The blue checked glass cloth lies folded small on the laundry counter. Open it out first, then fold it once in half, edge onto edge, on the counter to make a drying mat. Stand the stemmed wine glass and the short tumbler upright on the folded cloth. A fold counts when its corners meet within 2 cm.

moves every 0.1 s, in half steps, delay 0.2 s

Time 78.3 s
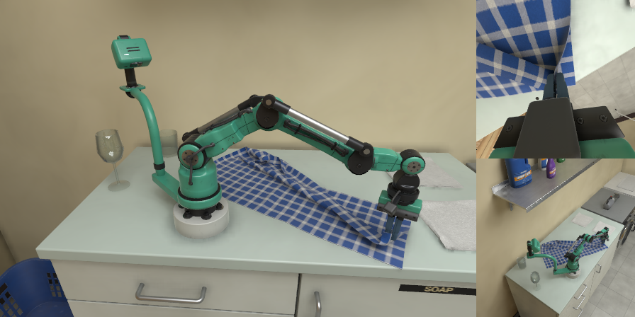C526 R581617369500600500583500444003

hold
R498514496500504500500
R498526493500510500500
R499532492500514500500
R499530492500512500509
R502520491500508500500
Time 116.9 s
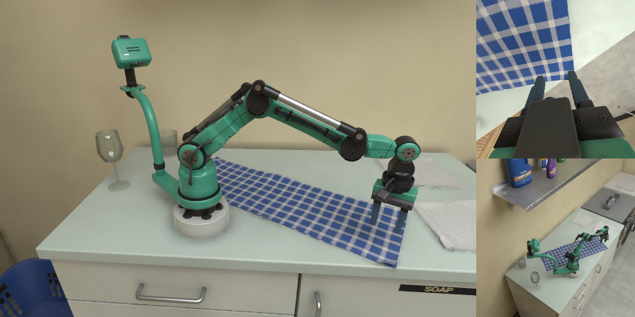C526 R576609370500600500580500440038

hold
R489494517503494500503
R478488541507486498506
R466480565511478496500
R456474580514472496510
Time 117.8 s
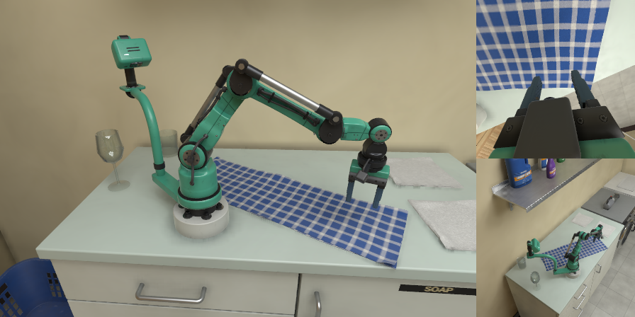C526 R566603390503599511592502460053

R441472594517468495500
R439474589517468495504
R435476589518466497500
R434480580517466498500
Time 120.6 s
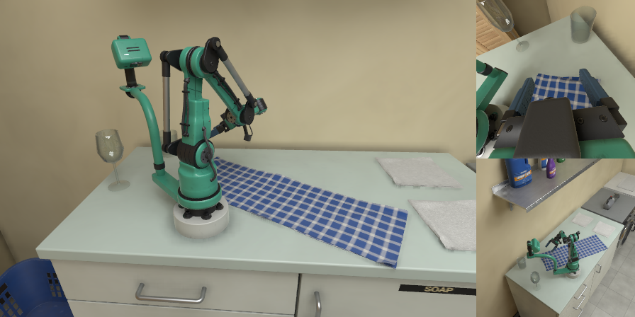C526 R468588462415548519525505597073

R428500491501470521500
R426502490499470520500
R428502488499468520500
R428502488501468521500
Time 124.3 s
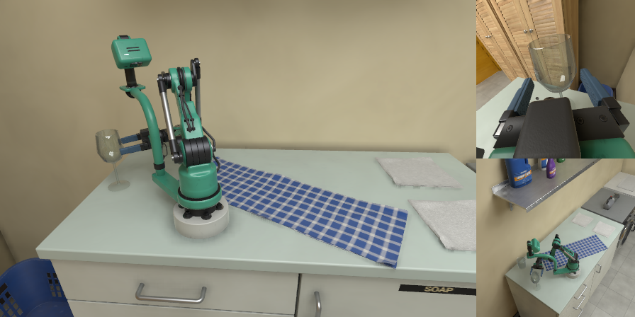C526 R405592448408508461460500592073

hold
R500500500500500500497
hold
R500500500500500500497
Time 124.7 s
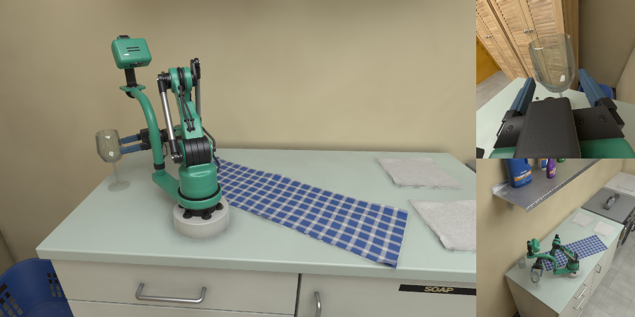C526 R405592448408508461460500592067

hold
R500500500500500500497
hold
R500500500500500500497
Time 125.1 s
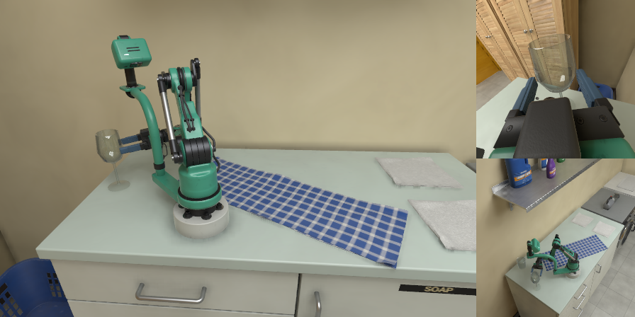C526 R405592448408508461460500592061

hold
R500500500500500500497
hold
R500500500500500500497
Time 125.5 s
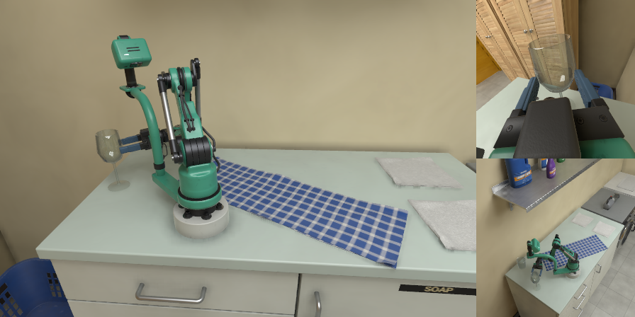C526 R405592448408508461460500592055

hold
R500500500500500500497
hold
R500500500500500500497
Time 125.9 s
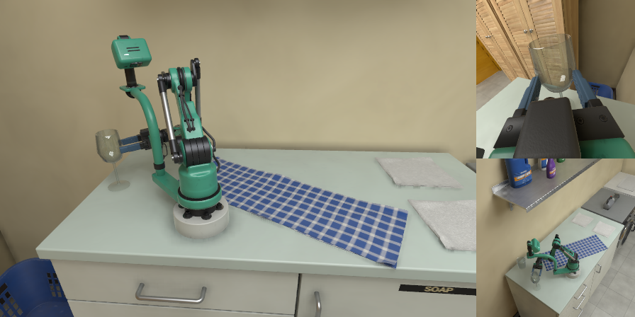C526 R405592448408508461460500592049

hold
hold
R500500500500500500497
hold
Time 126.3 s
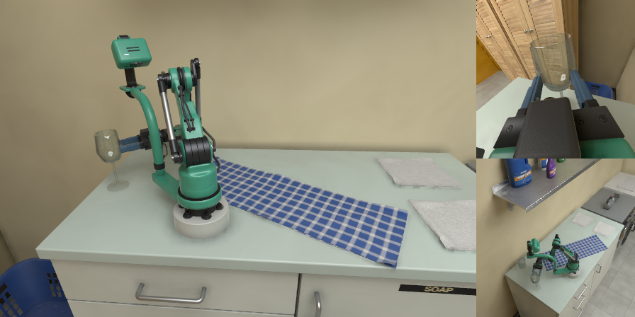C526 R405592448408508461460500592044

R500500500500500500497
hold
hold
hold
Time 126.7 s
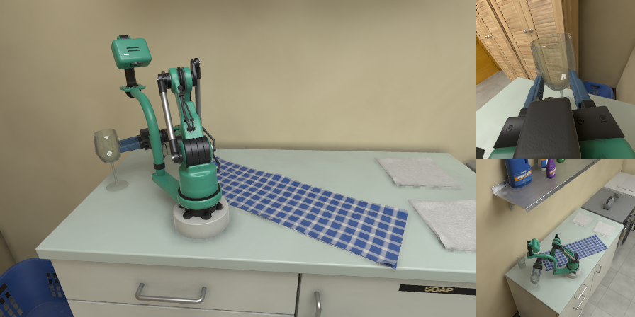C526 R405592448408508461460500592041

R499500504
R498500512
R499500514
R499500514
R499500514
R499500514
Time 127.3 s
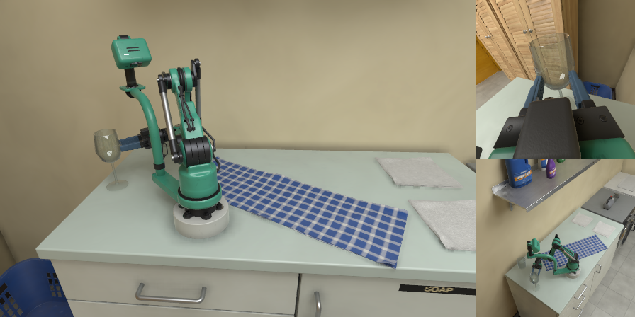C526 R405592450409508460460500592041

R497500513
R497500513
R496500515
R496500515
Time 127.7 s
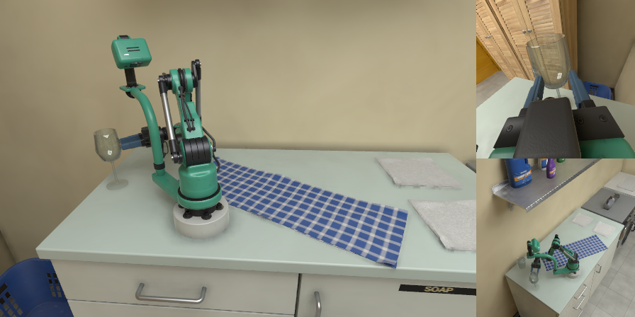C526 R404592453409508460460500592041

R497500510
R501500508
R505500507
R508500503
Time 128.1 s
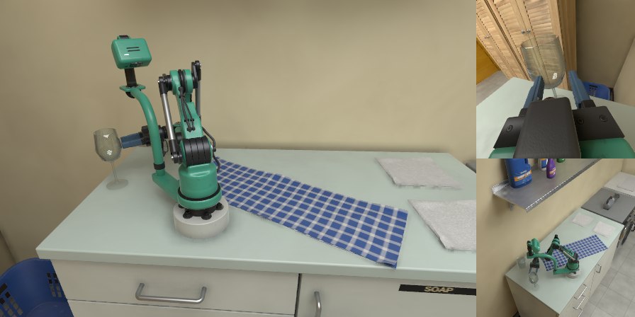C526 R404592456409508460460500592041

R508500503
R508500503
hold
hold
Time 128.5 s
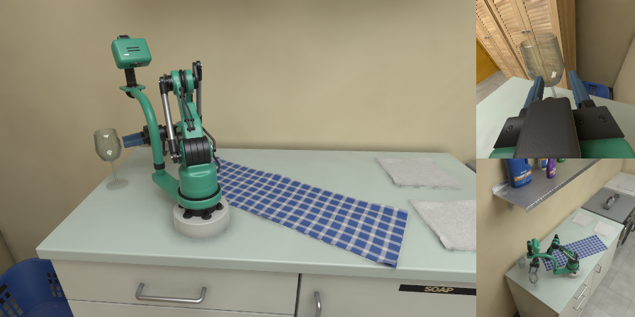C526 R405592457408508461460500592041

hold
R505502494500500500513
R509506489500500500529
R510506487
R510506487500500500536
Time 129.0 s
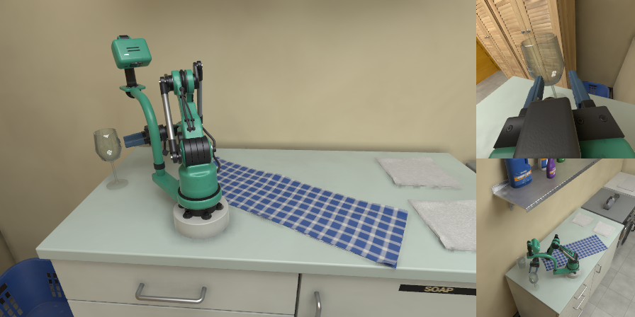C526 R406592455408508461460500592041

R507506485500498500500
R504508483499494502500
R502508481499492502500
R499506482499490502500
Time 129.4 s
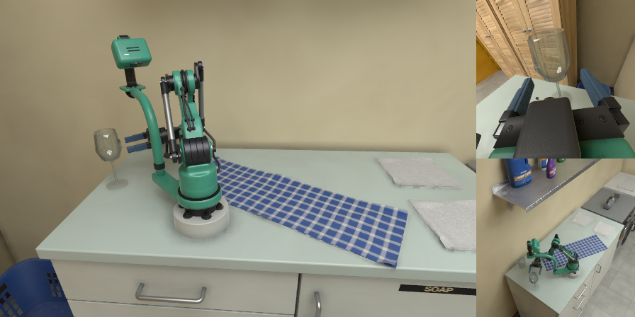C526 R408593453409508460460500591076

R497504482497488500500
R497504482497488500500
R497502488498494503500
R498498493
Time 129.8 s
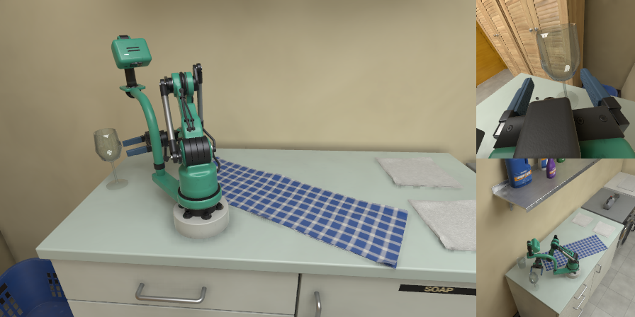C526 R407595449412507453453501588076

R498496496500498503500
R498494496500498503500
R498494496498498503500
R498494496498498503500
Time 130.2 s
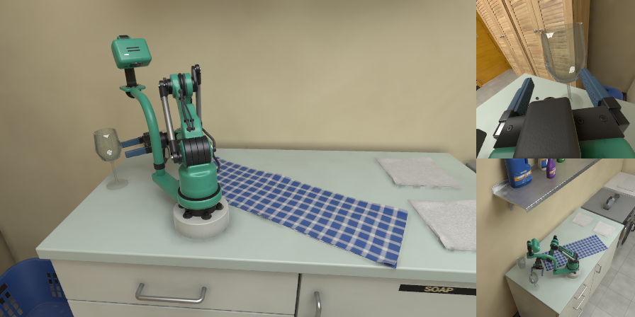C526 R407594447413504451451501587076

R497496498
R497496498500498503500
R498494496
R500494497499498502500
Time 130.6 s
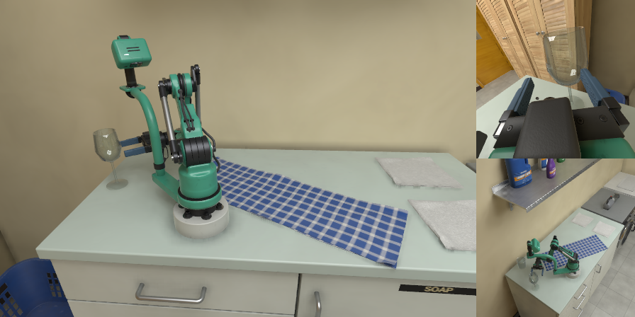C526 R406593447414502449449500586076

hold
R500500500499500502500
hold
hold
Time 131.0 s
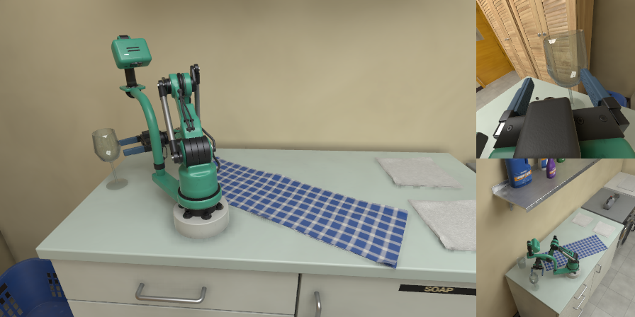C526 R406592446414501449449501586076

R504498495501498498500
R508498493
R511496493501498498500
R512496492501498498500
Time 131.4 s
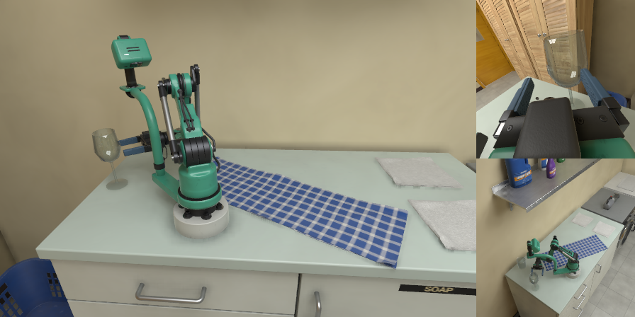C526 R407592446414501448448500586076

R510496490502496497500
R510498490
R510498490500496497500
R512496489500496497500
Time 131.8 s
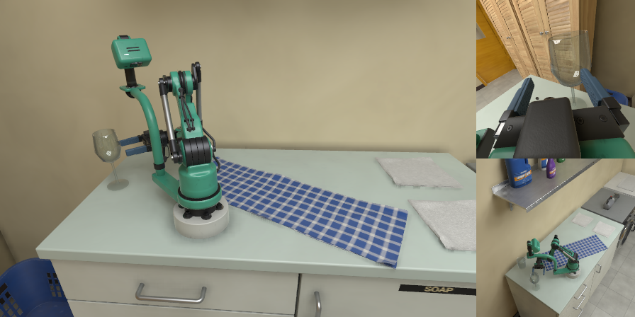C526 R409591444416503447447500585076

R509496489500496497500
R509496489501496498500
R507498491501498498500
R507498495501498498500
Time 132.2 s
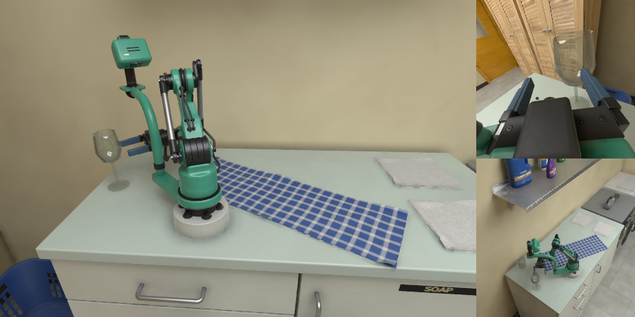C526 R411591441417505444444501583076

R508498499
R509498502
R508500503
R506500505500502500500
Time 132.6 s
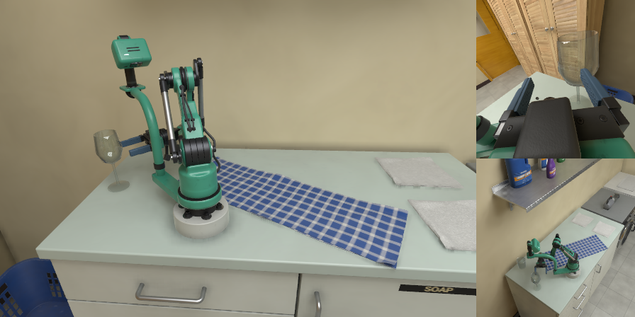C526 R413590441418506444443501582076

hold
hold
hold
R496506512
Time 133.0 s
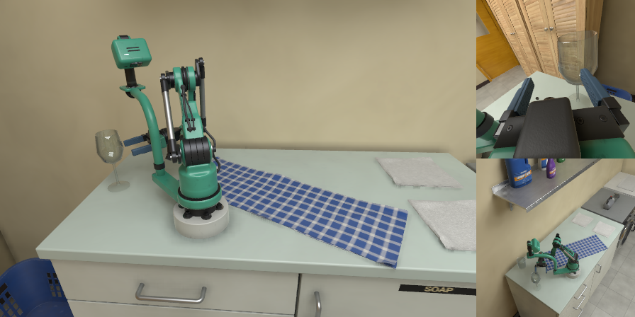C526 R414590441417506444444501583076

R491510524
R488510524502504497500
R486508517505510494500
R483508515509520492500
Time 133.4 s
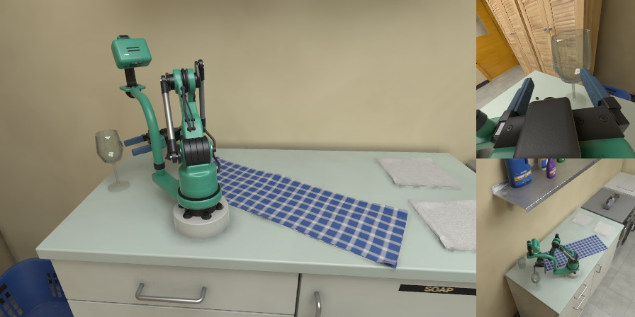C526 R412592445417507445445501583076

R482508513510526490500
R479510514512526489500
R480510512510524490500
R484506510509520492500
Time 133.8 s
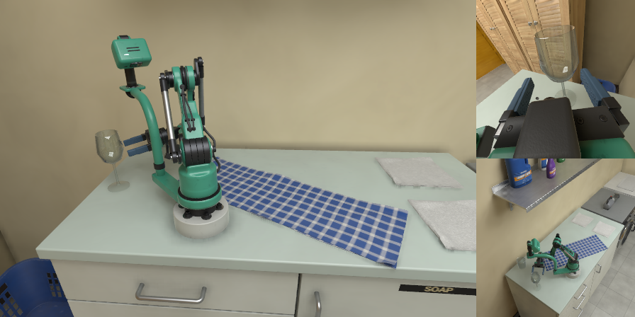C526 R408594448409518462461498592076

R489504507507516495500
R493500505504510498500
R495496503499506502500
R495494503
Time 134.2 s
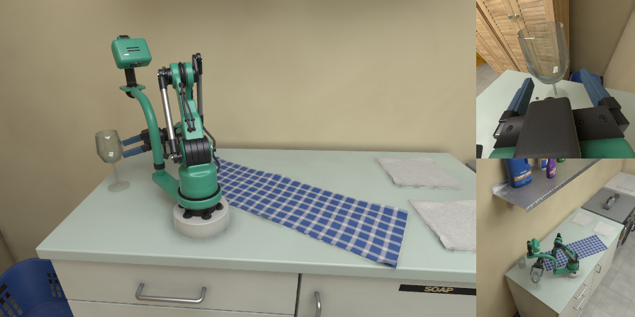C526 R406595450407522472470495595076

R495494503498502503500
R496494502499502504500
R496494502499504504500
R496494502
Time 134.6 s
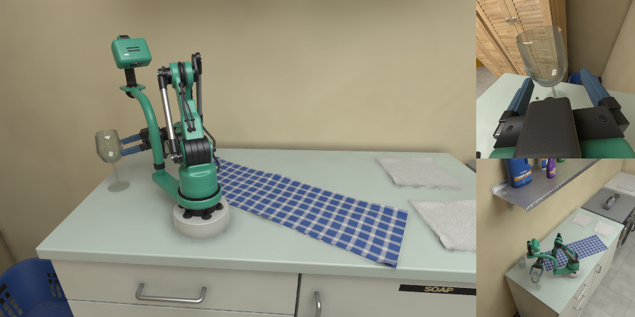C526 R405593450405519474472496596076

R495494503498502503500
R498494506498500503500
R501496511496500505500
R503498512498500506500
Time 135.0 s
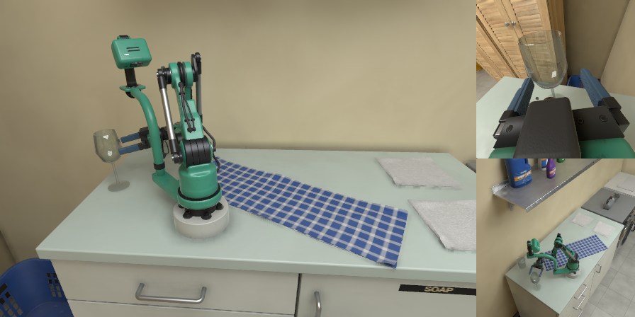C526 R404592451405516474473497596076

R503498512498498506500
R503498512498498503500
R502498514498500503500
R500498513498500506500
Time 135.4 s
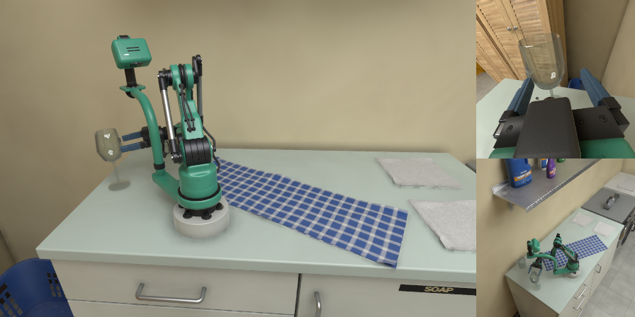C526 R405592454405513473473498596076

R500498513498498506500
R500498513496498505500
R500498513496500505500
R500498513496500505500
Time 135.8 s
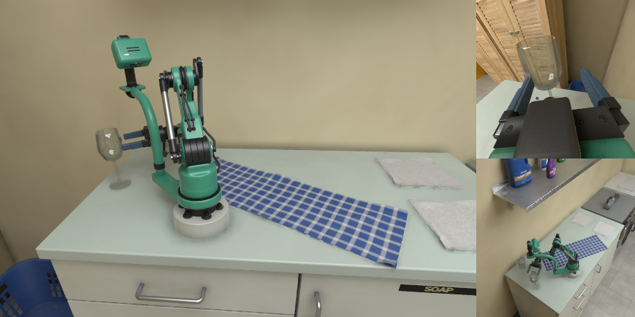C526 R405591457404508472472499596076

R497498513499500504500
R497498513499500504500
R497498513496500505500
R497498513496500505500
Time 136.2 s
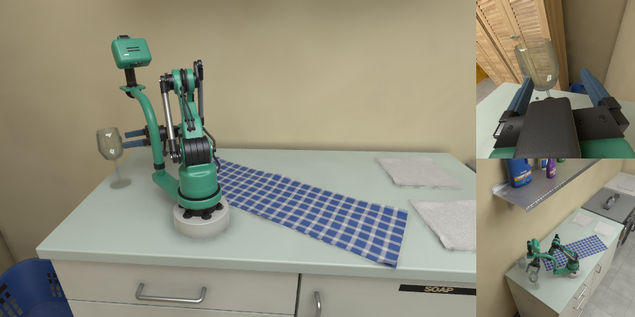C526 R405591459404505472472499596076

R496498512498500506500
R500498510
R502500507499500502500
R505500504
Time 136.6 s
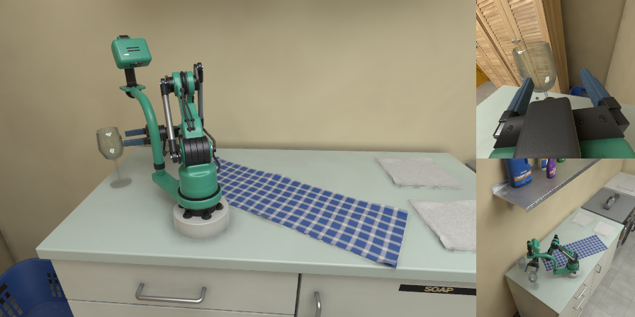C526 R404590462404501472472500596076

R508500503
R508500503
R506500502
R504500501
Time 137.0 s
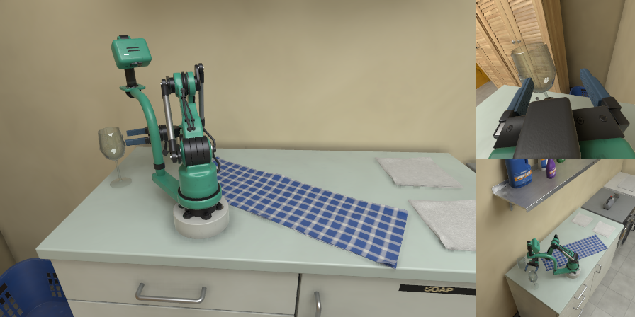C526 R406590463404501472472500596076

hold
hold
hold
R503502487500496500500
R507506472501492498500
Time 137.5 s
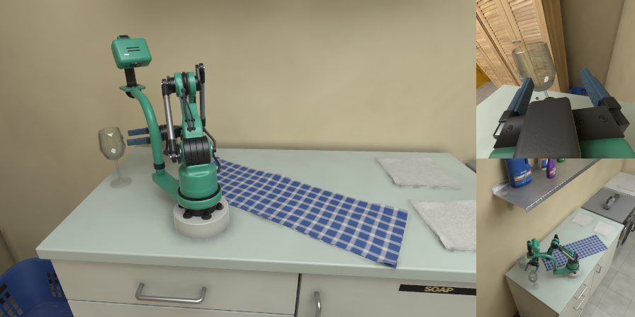C526 R406590463404501472472500596076

R509508466501490498500
R506508467500490497500
R500506472500492497500
R493504479501494498500
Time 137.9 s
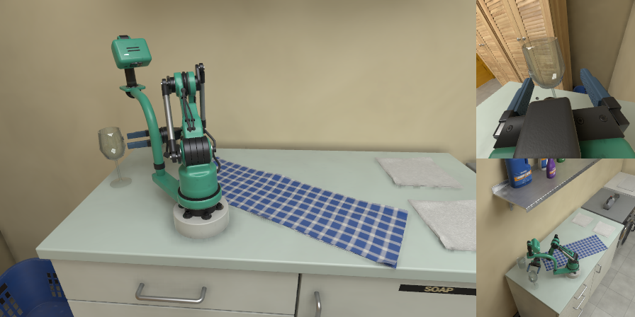C526 R408592456406502465465500594076

R488502486
R485500490
R482500491
R483500492
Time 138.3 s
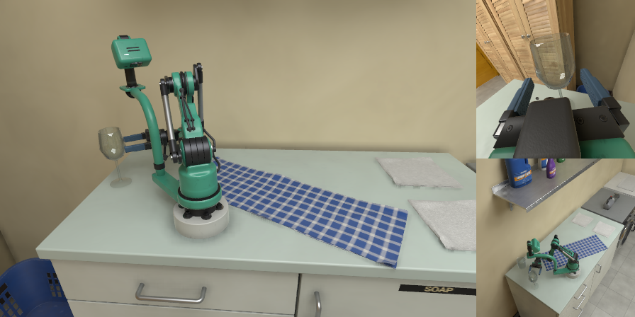C526 R405592453407503463463500593076

R490500497
R496500499
hold
hold
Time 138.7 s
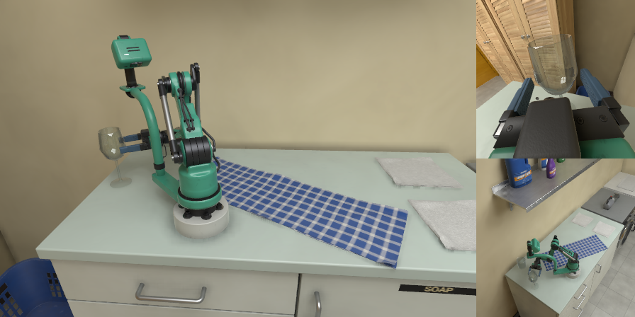C526 R403592452407503463463500593076

R500500500500500500497
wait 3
R500500500500500500497
hold
R500500500500500500497
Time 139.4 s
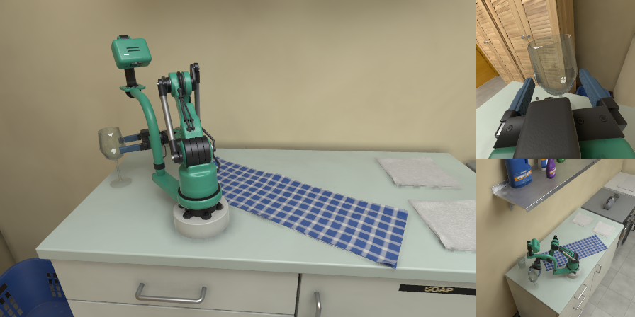C526 R403592452407503463463500593070

hold
R500500500500500500497
hold
R500500500500500500497
